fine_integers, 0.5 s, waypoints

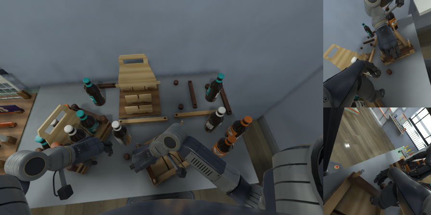R 227 47 64, 14 5 -99, -38 93 -1, 38, tips 15 20 125, 24 74 126, 7 73 125, -10 40 66, -21 38 59. L 250 203 132, -1 0 -100, -58 81 0, 41, tips 15 -19 124, 24 -75 125, 6 -74 125, -10 -40 66, -21 -39 59. Base. Head -6 60. Camera 97 -6 734, 49 -5 -87, -10 -99 0
22675,4721,6388,-5742,29410,314,3790,1490,2047,12463,2395,7359,12581,674,7316,12508,-1001,4020,6568,-2125,3822,5879,24962,20305,13240,9579,-29836,-31,4096,1535,-1851,12450,2379,-7467,12520,581,-7428,12514,-979,-4036,6569,-2146,-3932,5919,0,0,0,-1003,10496

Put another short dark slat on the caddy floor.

24319,3302,15549,-3559,30055,183,3777,1480,2070,12463,2392,7367,12579,671,7324,12505,-1006,4002,6525,-2125,3922,5979,24963,20314,13237,9576,-29828,-40,4104,1525,-1881,12446,2374,-7523,12512,579,-7433,12510,-980,-4040,6556,-2130,-3932,5922,15,5,0,-1016,10489
